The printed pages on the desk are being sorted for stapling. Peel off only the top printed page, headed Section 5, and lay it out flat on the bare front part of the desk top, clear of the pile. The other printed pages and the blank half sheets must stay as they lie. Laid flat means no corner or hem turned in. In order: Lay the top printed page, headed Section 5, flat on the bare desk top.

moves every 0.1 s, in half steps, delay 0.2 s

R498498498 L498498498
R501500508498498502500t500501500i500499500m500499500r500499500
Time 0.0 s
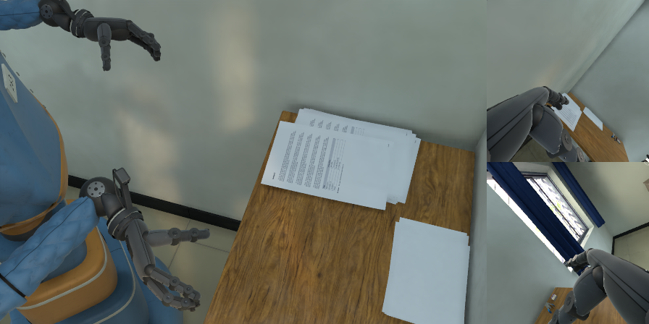C553 R479695345597521490490500400096t517487622i529606624m506607625r482607621e387688318 L435688469548529417414495449096t517513622i529394624m506393625r482393621e314682501

R506504522495496507500
R511510539487492511500r500497500
R517514555481486516500t500504501i500498501r500499500
R520518567480484520500i500496501r500496500
R522520572478484522500t500504501r500499500
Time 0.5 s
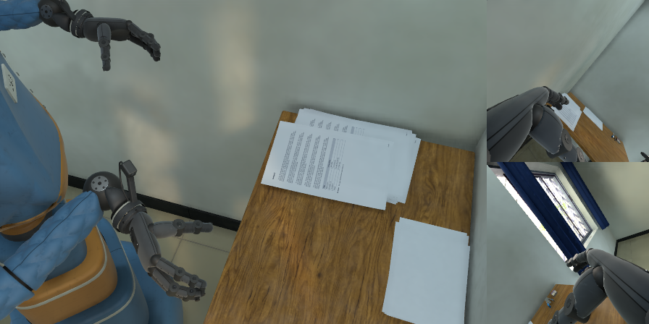C553 R481698354596528494497490401096t517489622i529605624m506606625r482604621e390690322 L435688469548529417414495449096t517513622i529394624m506393625r482393621e314682501

R522520572478482522500t500504501i500495500m500495500r500495500
R522520570478482522500i500497500r500496500
R522520566478482522500t500504500i500496500m500495500r500495500e537512533
R520520567478482524500t500504500i500497500m500495500r500496500
R520520563478482524500t500505500i500496500m500495500r500495500
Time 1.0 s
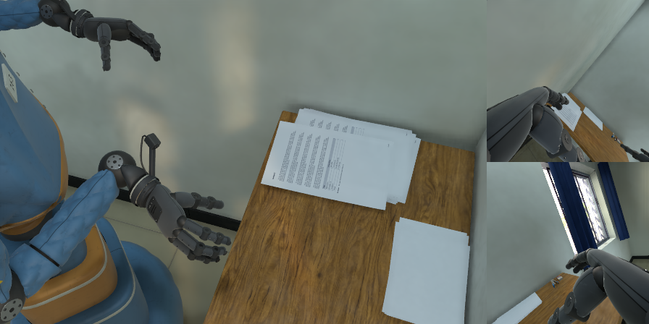C553 R488704374588547500516470406088t517495624i528598625m506601625r483599621e399695333 L435688469548529417414495449096t517513622i529394624m506393625r482393621e314682501

R520520563478482522500i500497500m500495500
R519522561478482522500t500504500i500496500m500495500r500495500
R519520559478482522500t500504500i500496500m500495500
R517520559478482522500t500505500i500495500m500495500r500495500
R517520557476482522500t500501500i500499500m500499500
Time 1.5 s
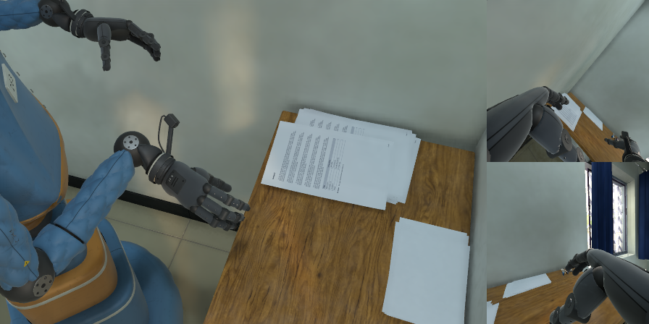C553 R493711391576565501539457419075t517501624i528592625m506594625r483592621e407697344 L435688469548529417414495449096t517513622i529394624m506393625r482393621e314682501

R517522555478482524500t500512500i500493500m500497500r500495500
R517522551478482524500t500503500i500497500m500497500r500498500e535496533
R516520549478482522500t500505500i500495500m500495500r500495500
R516520549478482522500i500497500m500495500
R516522549478482522500m500495500
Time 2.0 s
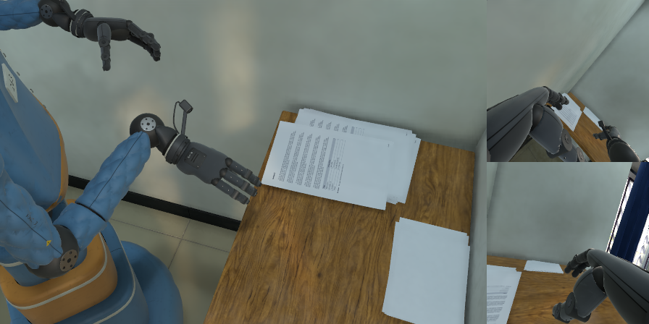C553 R498718406560580496561451437062t517508624i527586625m506589625r484587621e416696355 L435688469548529417414495449096t517513622i529394624m506393625r482393621e314682501

R516520547478482522500t500509500i500495500m500498500
R514520543478482522500t500516499i499492500m500497500
R514522541478482524500t499500500i500501500m500499500
R513522539478484522500
R511520537480484520500
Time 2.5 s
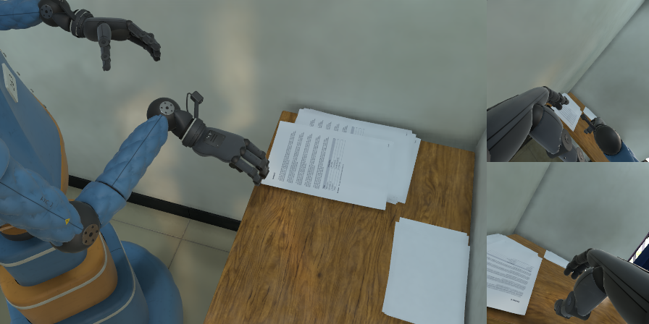C553 R502726419543589486580455460045t517519623i526579625m506584625r484584621e423694366 L435688469548529417414495449096t517513622i529394624m506393625r482393621e314682501

R509516529483486518500
R506510520487490513500
R503504510493494507500
hold
hold
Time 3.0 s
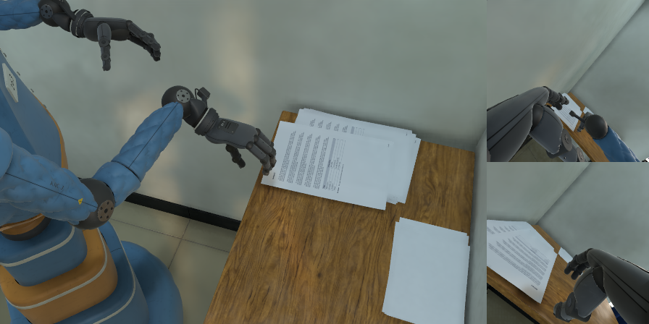C553 R504730426532592476589462475056t516511624i527584625m506584625r484584621e428690374 L435688469548529417414495449096t517513622i529394624m506393625r482393621e314682501

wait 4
R500496496
hold
hold
R502498498502500502500
R514506497505502506500
R530514495507504511500
